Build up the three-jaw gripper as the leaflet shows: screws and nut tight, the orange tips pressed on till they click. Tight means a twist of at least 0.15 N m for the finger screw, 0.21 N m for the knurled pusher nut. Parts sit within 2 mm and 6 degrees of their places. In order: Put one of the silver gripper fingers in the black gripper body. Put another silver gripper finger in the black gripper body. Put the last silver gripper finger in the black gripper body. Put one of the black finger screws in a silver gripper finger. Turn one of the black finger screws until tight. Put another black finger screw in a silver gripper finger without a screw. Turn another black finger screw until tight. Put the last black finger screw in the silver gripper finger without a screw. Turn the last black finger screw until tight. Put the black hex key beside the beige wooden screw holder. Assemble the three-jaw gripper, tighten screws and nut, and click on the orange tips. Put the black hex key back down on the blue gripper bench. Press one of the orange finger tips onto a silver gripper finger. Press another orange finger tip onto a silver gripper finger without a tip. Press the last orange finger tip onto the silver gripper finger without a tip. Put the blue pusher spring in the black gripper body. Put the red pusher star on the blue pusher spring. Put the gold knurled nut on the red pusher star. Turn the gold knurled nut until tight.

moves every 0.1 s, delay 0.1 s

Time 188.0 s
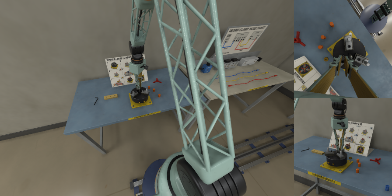C548 R481650424500600500446500416012e509474354

R497500498500540500500
R497500499500539501500
R497500500500539501500
R497500500500539501500
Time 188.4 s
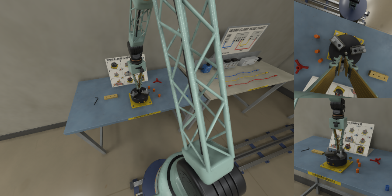C548 R480650423501600501408501462012e508474353

R497500500500540501500
R497500501500540500500
R497500501500539501500
R497500501500536501514
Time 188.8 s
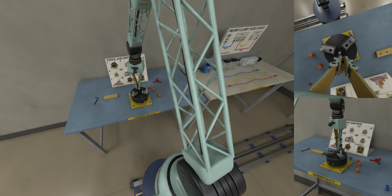C548 R478650423501600500403501522012e507475353

R499500501500521501507
R500500500500502501500
R501500500500481501500
R502499499501466501500
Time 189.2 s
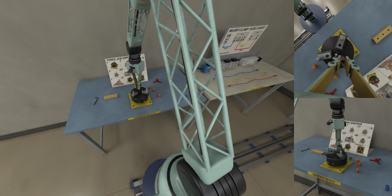C548 R478650423501600500414501552019e507475353

R503500499501461500500
R504500499500461500500
R504500500499461500500
R504500501500461500500
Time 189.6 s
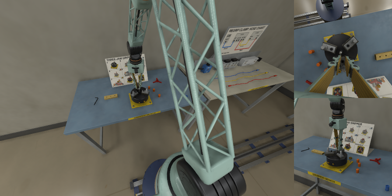C548 R479649423500600501400500498019e508474353

R502500501500460500500
R502500501500460500500
R503500502500461500500
R503500502500461499500
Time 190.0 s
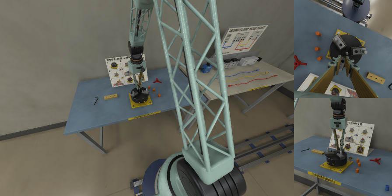C548 R480649423500600500419500441019e509474353

R502500503500464499481
R501500501500479500500
R500500500500498500500
R499500499500519500500
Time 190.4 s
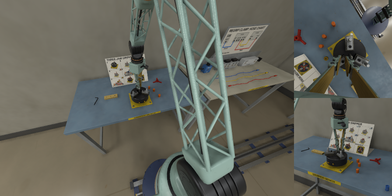C548 R481649424500600500457500410018e509475354

R498500499501534500500
R497500498501539500500
R497500499500540500500
R497500499499541501500
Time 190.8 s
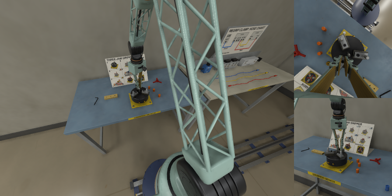C548 R480649423501600501424501435012e509474353

R497500499500540501500
R497500499500539501500
R497500500500539501500
R497500501500539501500
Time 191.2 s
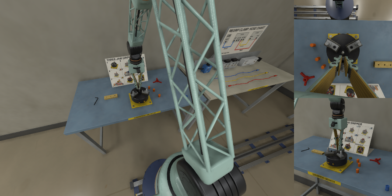C548 R479649423501600501400501492011e508474353

R497500501500539501500
R497500501500536501514
R498500501500521501508
R500500500501502501500
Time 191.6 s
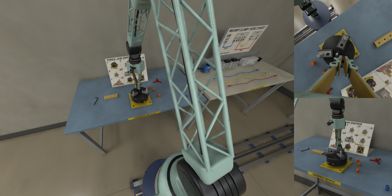C548 R478650423501600500413501549012e507475353

R502500500501482500500
R503500499500467500500
R503500499500461500500
R504500499500460500500
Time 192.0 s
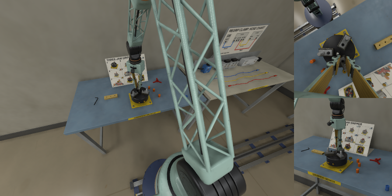C548 R478650423500600500404500529025e507475353

R503500499500460500500
R503501501500461500500
R503500501500461500500
R503500502500461500500
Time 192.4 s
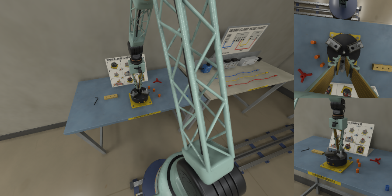C548 R480650423500600501405500468019e508474353

R502500502500461499500
R502500502500461499500
R502500502500464500481
R502500502500479500500
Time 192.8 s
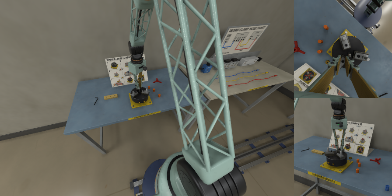C548 R481650424500600500446500416019e509474354

R500500500500498500500
R499500498500518500500
R498500498500533500500
R497500498500539500500
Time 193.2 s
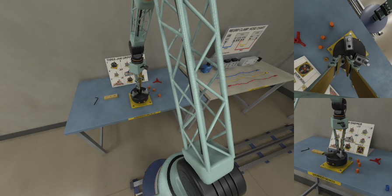C548 R481650424500600500446500416019e509474353

R497500498500540500500
R497500499499539500500
R497500499499539500500
R497500499500539501500
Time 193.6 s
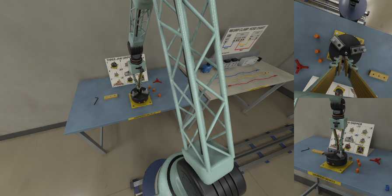C548 R480650423501600500405501469011e508475353

R497500500501539501500
R497500500500539501500
R497500501499539501500
R497500501500537501500
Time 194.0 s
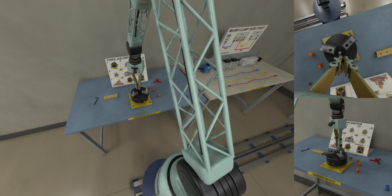C548 R478650423501600500404501529011e507475353

R498500501501523501500
hold
R500500500
hold
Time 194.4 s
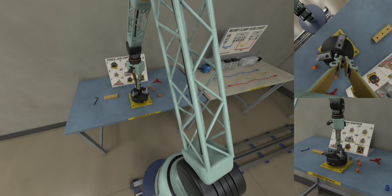C548 R477650423500600500416500555011e507475353

R500500500500500500514
R500500500500499500508
R500500500500494500500
R501500499500481500500
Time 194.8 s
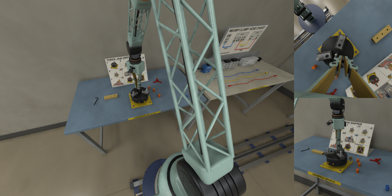C548 R478650423500600500415500553015e507475353

R503500499500467500500
R504500499500461500500
R503500499500461500500
R503500500500461499500
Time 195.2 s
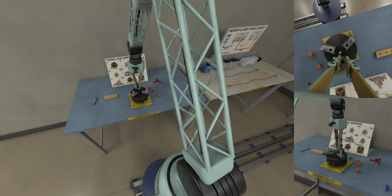C548 R479650423500600500400500506019e508474353

R503500501500461499500
R503501501500461500500
R503500501500460500500
R503500502500460500500
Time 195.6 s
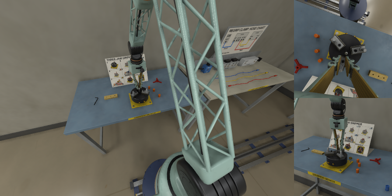C548 R480650423500600500415500448019e508474353

R502500503500461500500
R502500503500464500481
R501500501500480500500
R500500500500499500500
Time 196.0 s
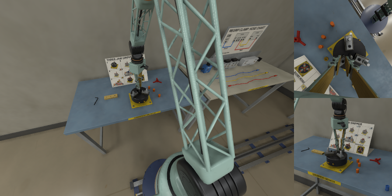C548 R481650424499600500456500410017e509475354

R500500499500518499500
R499500498500533499500
R498500498500539500500
R497500498500540501500
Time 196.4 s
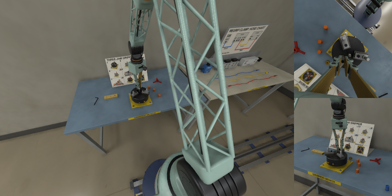C548 R480650423501600500423501436012e508474353

R497500498500539501500
R497500499500539500500
R497500500500539501500
R497500500500540501500
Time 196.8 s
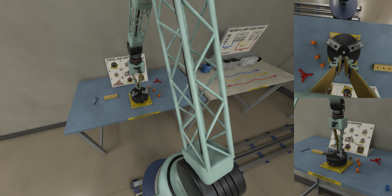C548 R479650423501600501401501484012e508474353

R497500500500540501500
R497500501500539501500
R497500501500536501514
R499500501500521501507
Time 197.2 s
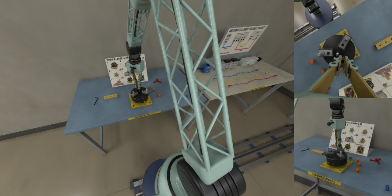C548 R478650423501600500413501549013e506475353

R500500500500502501500
R502500500500482501500
R502500499500467501500
R503500499500461500500
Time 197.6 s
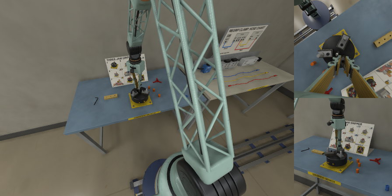C548 R478650423500600500404500529020e507475353

R503500500501460500500
R503500500500460500500
R504500500500460500500
R503500501500461500500
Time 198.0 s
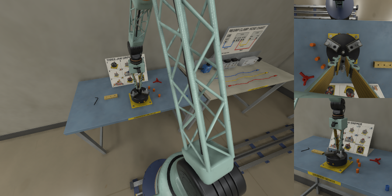C548 R480650423500600500405500468019e508474353

R503500501500461500500
R502500502500461500500
R502500502500461500500
R502500502500464500481
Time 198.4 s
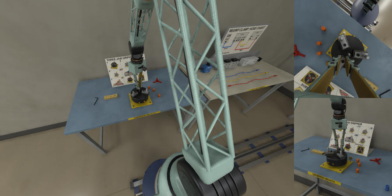C548 R481650424499600500441500420019e509474353

R502500502500479499500
R501500501500498499500
R499500498500518500500
R498500498500533500500
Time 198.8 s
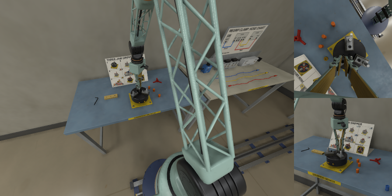C548 R481650424500600500452500412011e509475354

R497500498500540500500
R497500499500541500500
R497500499500540501500
R497500500500539501500
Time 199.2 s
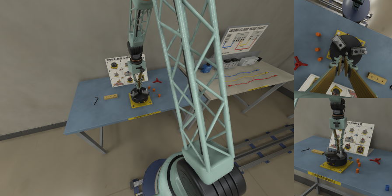C548 R480650423501600501411501455011e508474353

R497500500500539501500
R497500501500539501500
R497500501500540501500
R497500502500540501500
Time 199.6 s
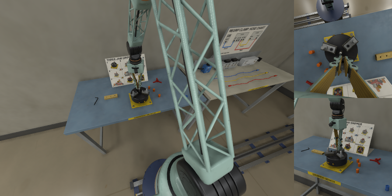C548 R478650423501600500402501522011e507475353

R497500502501536501514
R499500502501521501508
R500500501500502501500
R502500500500481501500
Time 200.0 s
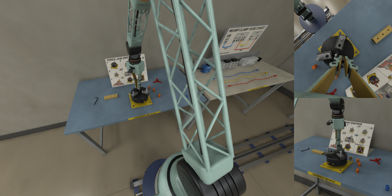C548 R477650423501600500415501553015e507475353

R503500499500467500500
R503500499500461500500
R503500500500460500500
R504500500500461500500
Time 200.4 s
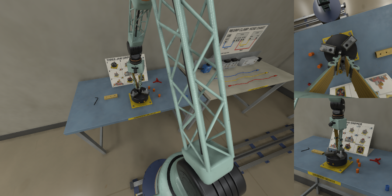C548 R479650423500600500400500506019e508475353

R503500500500461500500
R503500501500460500500
R503500501500461500500
R503500502500461500500
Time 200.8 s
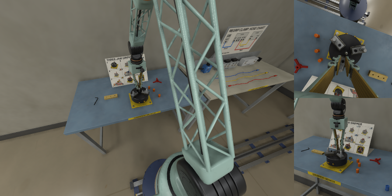C548 R480650423500600500415500447019e509474353

R502500502500461500500
R502500502500464500500
R501500502500478500500
hold
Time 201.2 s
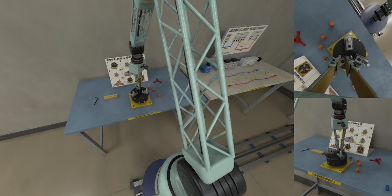C548 R481650424499600500456500410019e509475354

R500500500500499499500
hold
hold
R500500500501502500481
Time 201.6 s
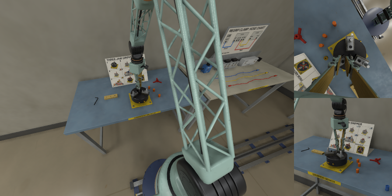C548 R481650424500600500458500409019e509475354

R500500500501506500500
R499500498500519500500
R498500497500533501500
R498500498500539500500
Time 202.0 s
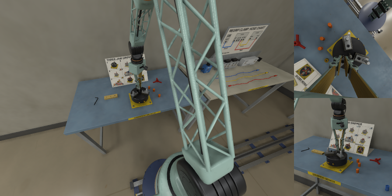C548 R481650424500600501440501420013e509474353

R497500499499539500500
R497500499499539501500
R497500499499539501500
R497500500500539501500
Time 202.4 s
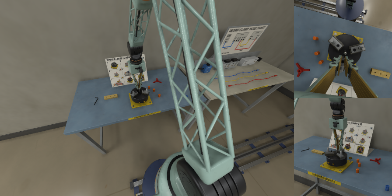C548 R480650423501600500405501469012e508474353

R497500500500539501500
R497500501501539501500
R497500501500540501500
R497500502500536501514
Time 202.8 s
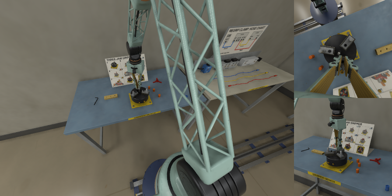C548 R478650423501600500404501529012e507475353

R499499501500521501507
R500499500500502501500
R502500500500481501500
R502501500500467500500
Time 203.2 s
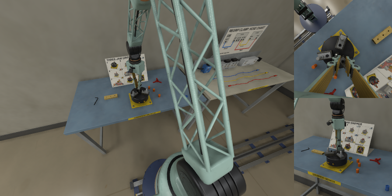C548 R478650423500600500409500542020e507475353

R503500499500461500500
R503500499500460500500
R504500500500460500500
R503500500500461500500
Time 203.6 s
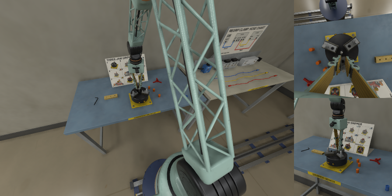C548 R479650423500600500400500491020e508475353

R503500501500461500500
R503500501500461500500
R503500502500461500500
R502500502500460500500
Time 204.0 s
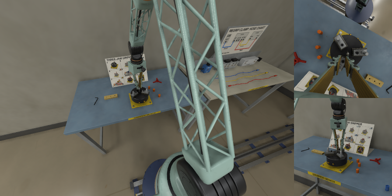C548 R481650424500600500429500430020e509474353

R502500502500464500481
R501500502500480500500
hold
R500500500500501500500
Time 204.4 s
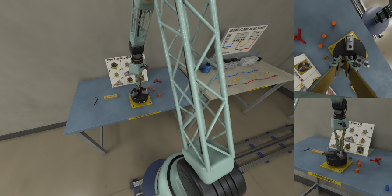C548 R481650424500600500457500410011e509475354

hold
hold
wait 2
R499500499500517500500
R498500498500534500500
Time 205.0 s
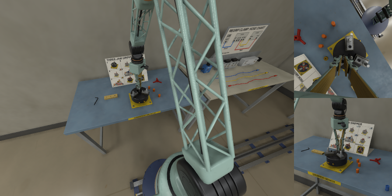C548 R481650424500600500456500410011e509475354

R498500498500534500500
R499500499500519500500
hold
hold
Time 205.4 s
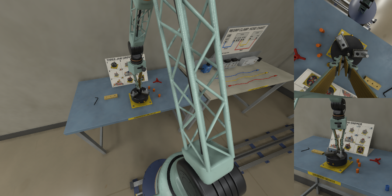C548 R480650423500600501423501436011e508474353

R499500500500517500500
R498500499500534500500
R497500499500534500500
R499500500500519501500
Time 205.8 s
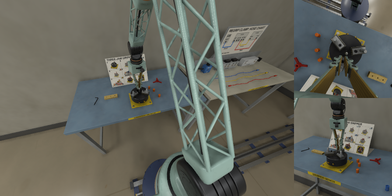C548 R480650423501600501407501463011e508474353

R500500500500506501500
hold
hold
R499500500500517499500
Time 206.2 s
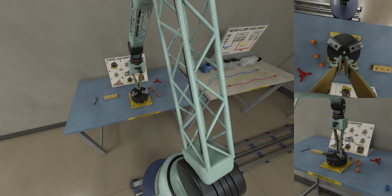C548 R480650423500600500404500473012e508474353

R497500500500534500500
R497500500500534500500
R499500500499519501500
hold
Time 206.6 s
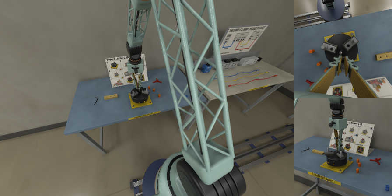C548 R478650423501600501401501514013e507475353

hold
R501500500501493499500
R501500500501486499500
R501500500500484500500
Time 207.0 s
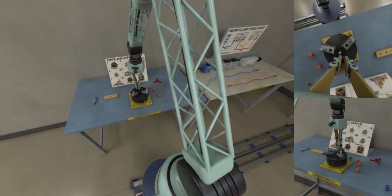C548 R479650423501600501400501508012e507474353

R501500500499484500500
R502500500500484500500
R502500500500484500500
R502500500500485500500
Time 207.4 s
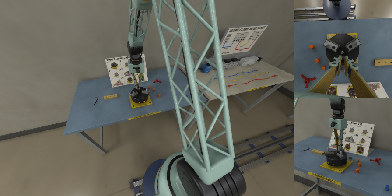C548 R479650423500600500401500487012e508474353

R501500500500486499500
R501502500500491499500
R500505500
R500507500
